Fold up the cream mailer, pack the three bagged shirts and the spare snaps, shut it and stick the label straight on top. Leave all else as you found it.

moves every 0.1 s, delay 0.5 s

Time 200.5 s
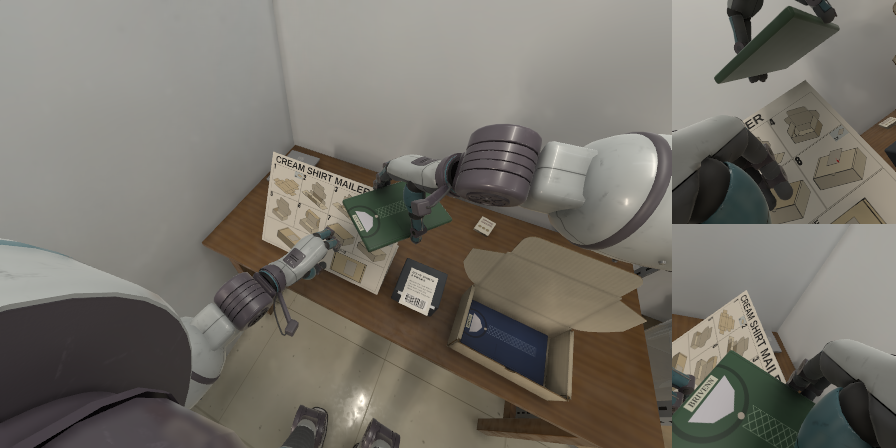C553 R533608345497600506461493592119t522479648i530630653m506629655e650554277 L494651339534582546450557435037t521471653i530413654m506413655e381634216

B485493460
B490494472
B495497484
hold
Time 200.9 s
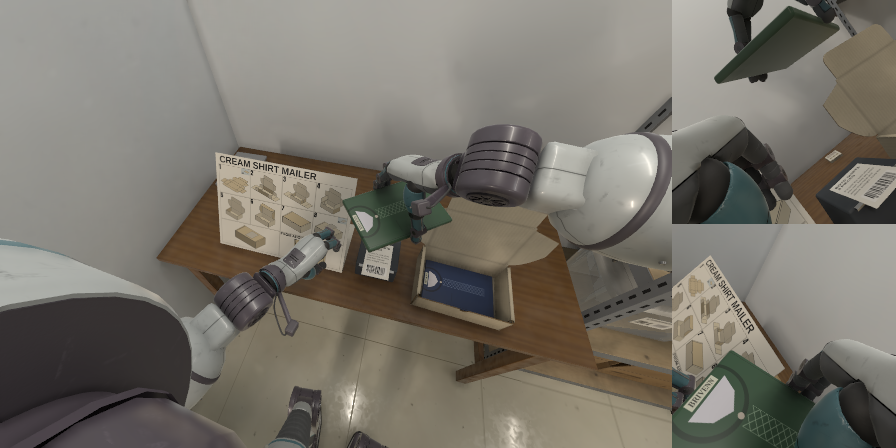C553 R533608345497600506461493592119t522479648i530630653m506629655e650554275 L494650339534582546450557435037t521471653i530413654m506413655e381634216

hold
hold
hold
hold
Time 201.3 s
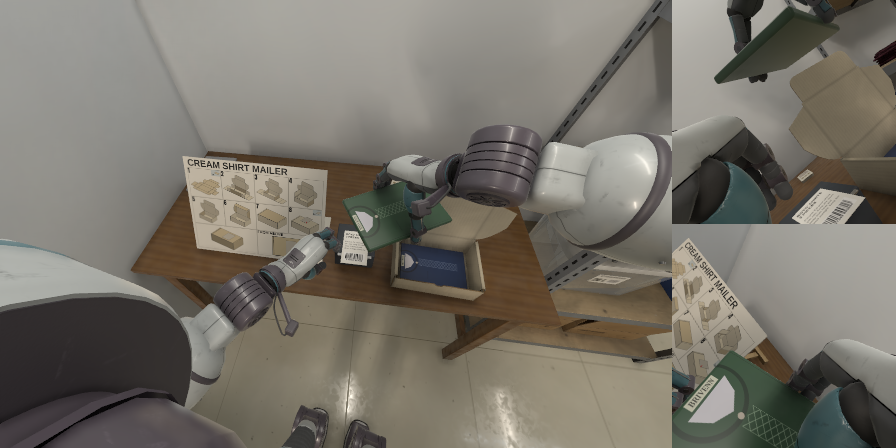C553 R533608345497600507461493592119t522479648i530630653m506629655e651554272 L494650339534582546450557435037t521471653i530413654m506413655e381634217

hold
hold
hold
Ri499473505m500481502
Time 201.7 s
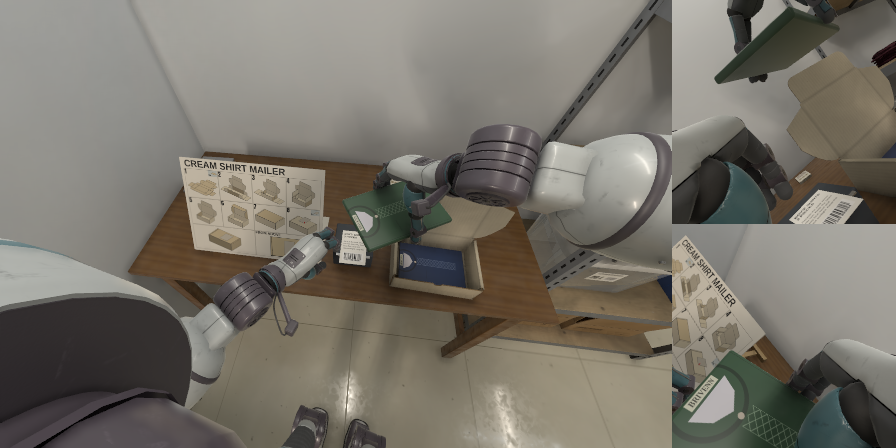C553 R533608345497600506461493592119t522479648i530630653m506629655e652554271 L495651339535582546450557435037t521471653i530413654m506413655e382633217

hold
R503501500500501500500
R517510499502508500500
R532521499505515501500
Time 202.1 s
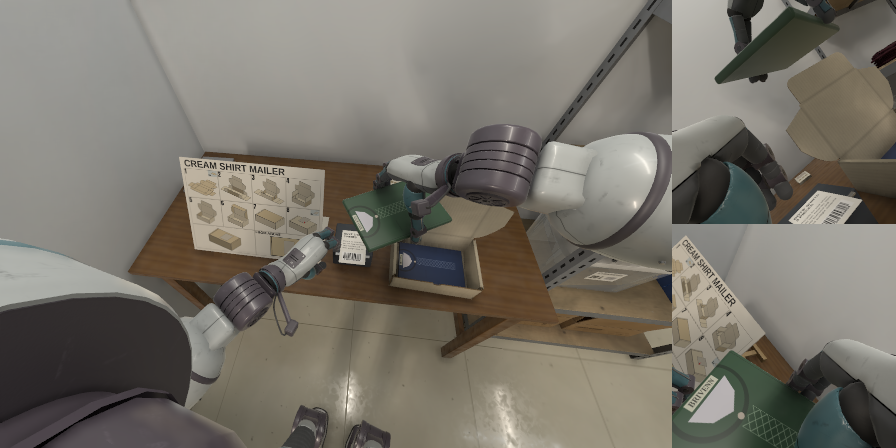C553 R533608345497600506461493592119t522479648i530630653m506629655e652554271 L494651339535582546450557435037t521471653i530413654m506413655e381633217

R542528497506519501500
R545528497507520500500e513520463
R545528498506520500500e510518465
R543529501506519500500e508519468
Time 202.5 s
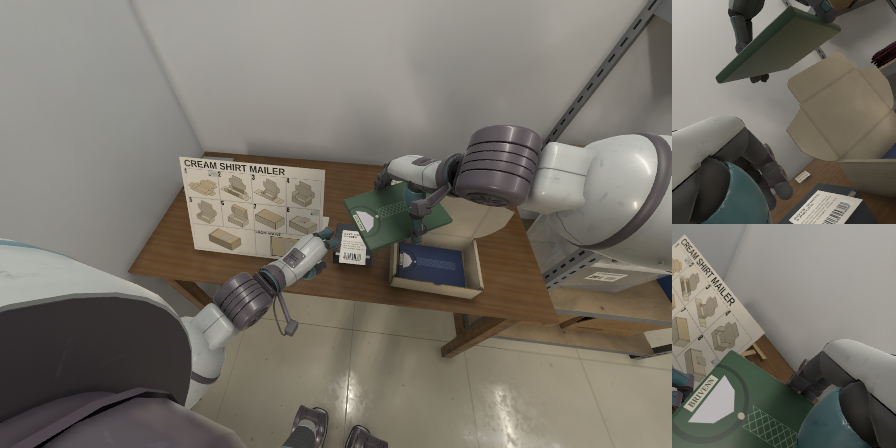C553 R538611345498600508467491594119t522479648i530629653m506628655e653555269 L495651339535582546450557435037t521471653i530413654m506413655e382633217

R541534503506520500500e504522474
R538537505507519500500e501524479
R532539507512513499500e499526477
R526543509517506497500e498529474
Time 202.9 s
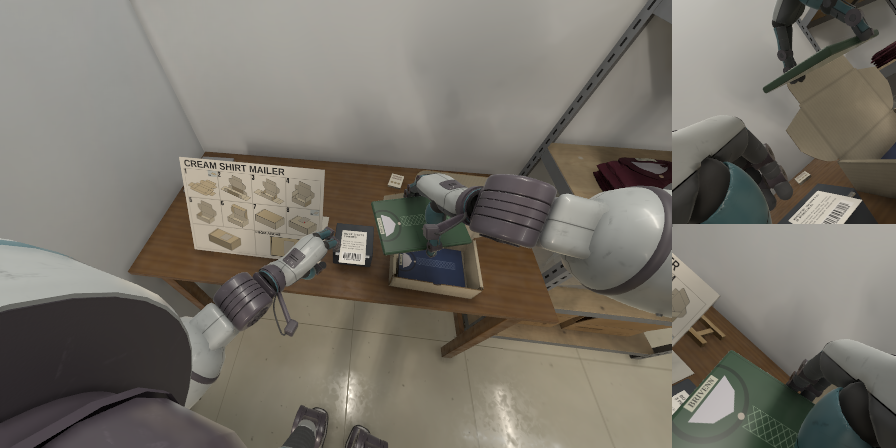C553 R553621345499599517491483598119t522479648i530629653m506628655e658564254 L494650339535582546450558435037t521471653i530413654m506413655e381633218

R519546510519501496500e494532477
R512547510517500496500e491533484
R505540507511500498500e491527492
R501530504e493518498
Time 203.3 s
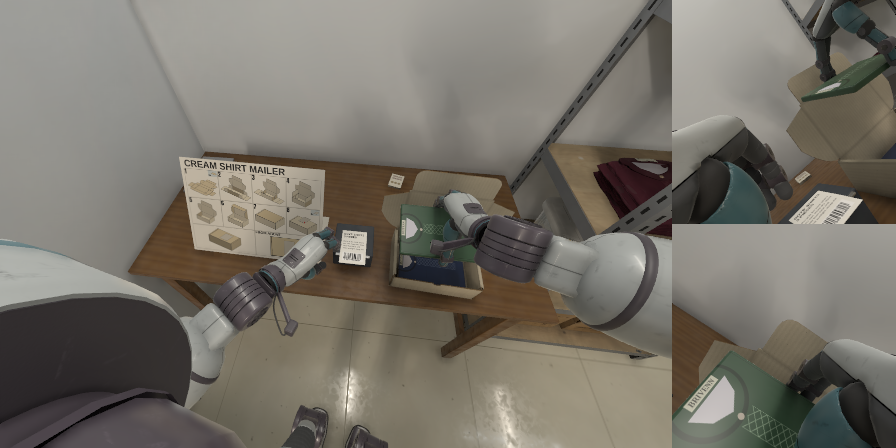C553 R570637348504595530516470594119t522479648i530629653m506628655e659573244 L494650339535582546450557435037t521471653i530413654m506413655e381633217

R499525502e494512501
R500524501e495511501
R500521501e495509501
R499520499t498515503i500481504m500487501
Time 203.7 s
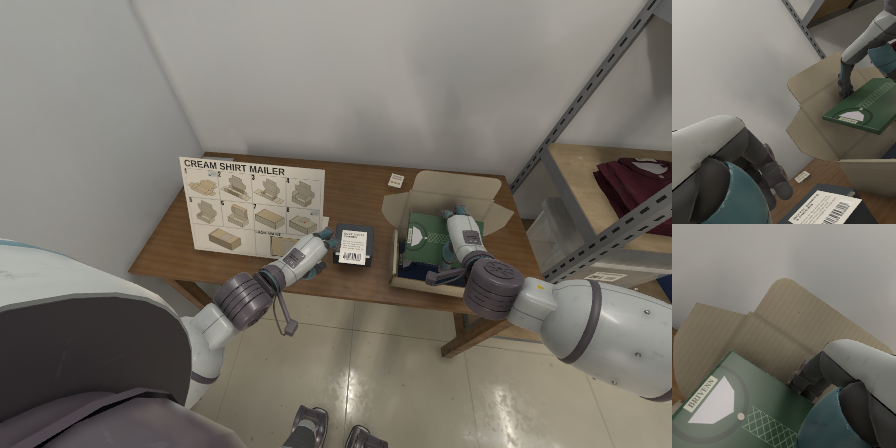C553 R575652352508588547515453587119t522479648i530629653m506628655e656585237 L494650339535582546450557435037t521471653i530413654m506413655e381633217

R500509501t499505502i500494502m500496501
Rt500499500i500500499m500501500
R500500500i500500499
Rt500500499i500501499m500501499
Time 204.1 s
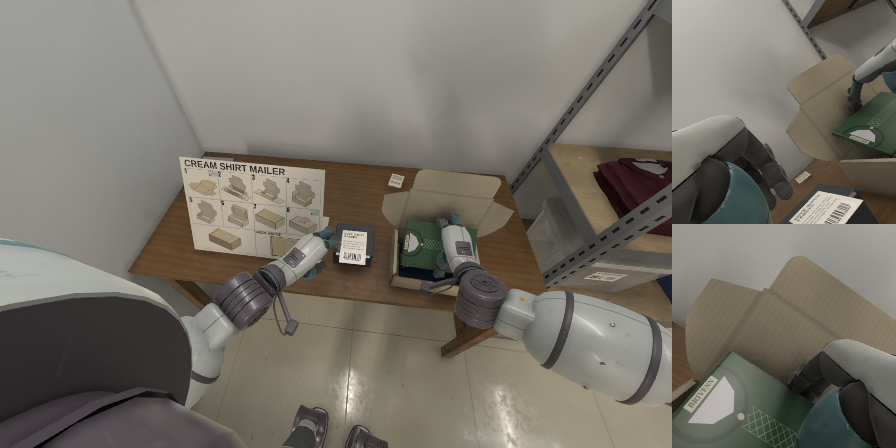C553 R575663353508588548515452586119t522479648i530629653m506628655e654590237 L494651339535582546450557435037t521471653i530413654m506413655e381633217

Rt500500499m500501499
Ri500501500m500501499
Ri500504499m500504498
Rt500502501i500504498m500506497
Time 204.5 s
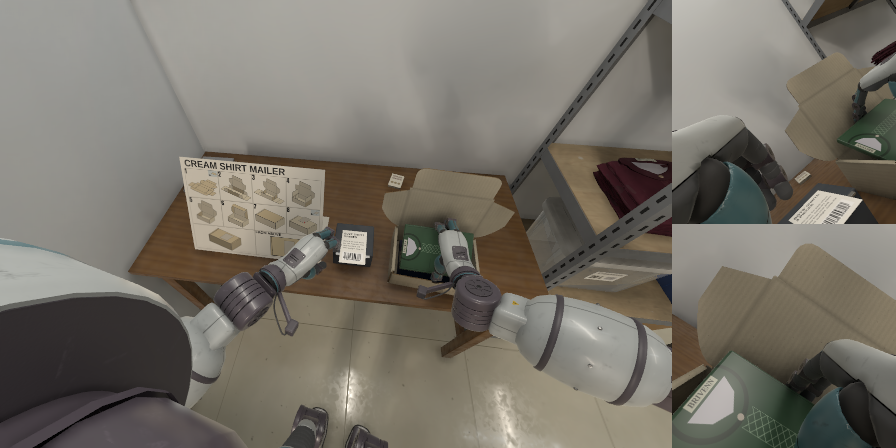C553 R575665353508587548515452586119t522476647i530630652m506629655e653591237 L495651339535582546450557435037t521471653i530413654m506413655e381634217

Ri500504498m500506497
R500498500t500503502i500504498
R500490499i500502499
R499480497m500502499
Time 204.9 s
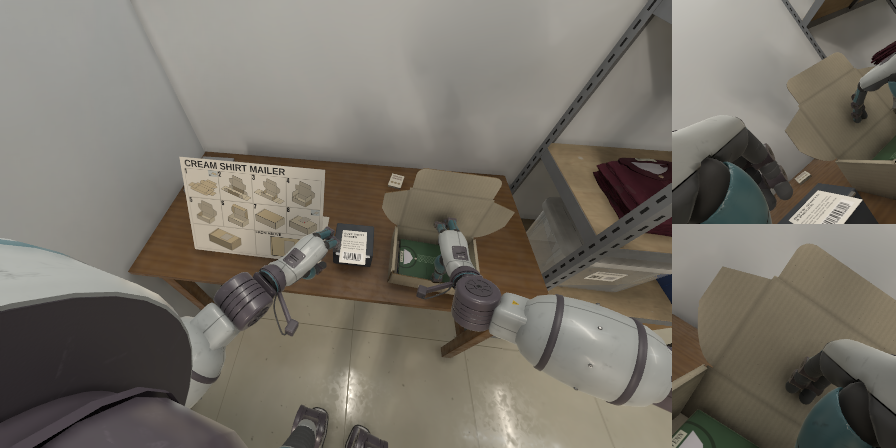C553 R575665353508588548515452586119t522476646i530632652m506631654e653591237 L495651339535582546450557435037t521471653i530413654m506413655e381634217

R499470492e508485496
R498467489e510483494
R499477492
R499492496
